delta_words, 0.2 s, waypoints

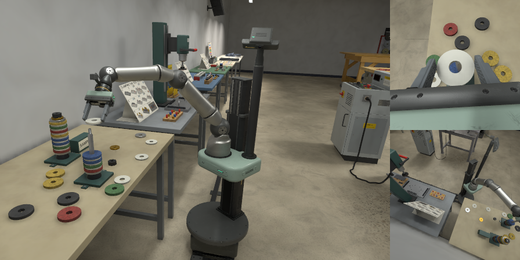R -402 331 1061, -9 69 -72, -99 0 12, 67. Base. Camera 601, 1 33 94, 100 -3 0

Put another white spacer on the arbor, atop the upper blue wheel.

R left 10 down 5 near 18 tipaway 0 close 10
